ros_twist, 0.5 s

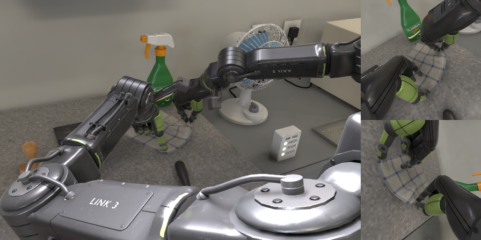R 648 -22 38, 24 -23 -94, 67 74 -1, 0, tips 13 40 125, 16 53 126, 6 45 64, -11 42 57, -22 42 52. L 595 82 31, -10 -32 -94, -98 22 3, 23, tips 15 -20 125, 15 -73 126, 7 -43 75, -10 -40 66, -21 -39 59. Camera -58 380 531, 75 -40 -52, -45 -89 4

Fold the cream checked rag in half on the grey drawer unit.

right_twist: {linear: {x: 0.000, y: 0.000, z: 0.000}, angular: {x: 0.00, y: 0.00, z: 0.00}}
right_gripper: {position: 0.000}
right_thumb: {thumb_x: 0.000, thumb_y: 0.000, thumb_z: 0.000}
right_index: {index_x: 0.000, index_y: 0.000, index_z: 0.000}
right_middle: {middle_x: 0.000, middle_y: 0.000, middle_z: 0.000}
right_ring: {ring_x: 0.000, ring_y: 0.000, ring_z: 0.000}
right_little: {little_x: 0.000, little_y: 0.000, little_z: 0.000}
left_twist: {linear: {x: -0.002, y: -0.007, z: -0.019}, angular: {x: 0.00, y: 0.00, z: 0.00}}
left_gripper: {position: 0.023}
left_thumb: {thumb_x: 0.000, thumb_y: 0.000, thumb_z: 0.000}
left_index: {index_x: 0.000, index_y: 0.000, index_z: 0.000}
left_middle: {middle_x: 0.000, middle_y: 0.000, middle_z: 0.000}
left_ring: {ring_x: 0.000, ring_y: 0.000, ring_z: 0.000}
left_little: {little_x: 0.000, little_y: 0.000, little_z: 0.000}
